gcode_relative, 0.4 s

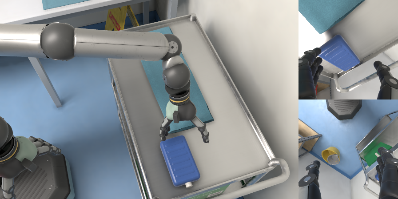R 484 31 1114, 0 0 -100, 0 100 0, 126, tips 0 -75 145, 23 74 147, 0 74 147, -23 74 147. L 766 369 948, 33 -26 -91, 94 16 29, 119, tips 0 69 145, 23 -68 147, 0 -68 147, -23 -67 147. Camera 844 -19 1812, -24 45 -86, 89 46 -1

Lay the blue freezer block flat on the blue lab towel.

T2 G91 G1 X-7.1 Y-20.9 Z-2.6 A-7.9 B6.6 C17.5 S119.6
